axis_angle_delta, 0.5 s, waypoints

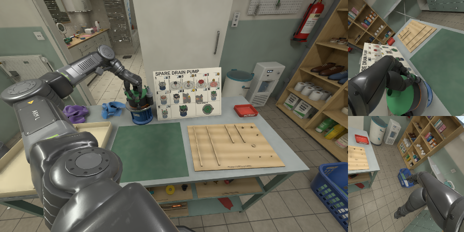R 375 -332 449, 0 0 -100, 100 0 0, 96, tips 15 -12 123, 21 106 124, 4 106 125, -13 107 122, -28 104 102. L 321 606 204, 1 0 -100, -65 76 -1, 4, tips 25 -34 124, 17 -61 126, 6 -45 62, -10 -43 56, -22 -42 51. Base. Head 45 40. Camera 63 62 561, 52 54 -66, 71 -71 -2

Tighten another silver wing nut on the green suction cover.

right position: 0.0 0.0 0.0
left position: 0.0 0.0 -0.1; rotation: -0.07 0.40 -0.91 0.2; gripper: 3.2; thumb: -1.2 2.0 0.0; index: -0.2 -1.5 -0.1; middle: 0.0 0.1 1.0; ring: 0.0 0.3 0.7; little: 0.0 0.2 0.6
base: 0.0 0.0 0.0
